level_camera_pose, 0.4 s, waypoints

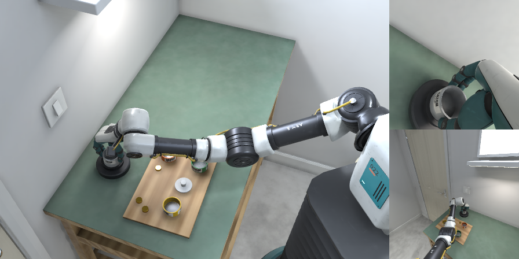R -258 1046 776, 0 100 0, -90 0 44, 49, tips 15 13 125, 24 76 125, 6 77 126, -10 42 56, -22 42 51. Base. Camera 1103, 1 76 65, 100 -1 0
R435761444500600500410500544049t500500500i500500500m500500500r500500500l500500500 B500500500

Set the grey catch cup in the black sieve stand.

R435764444500600500410500544034t501514499i499492499m500493498l501499501
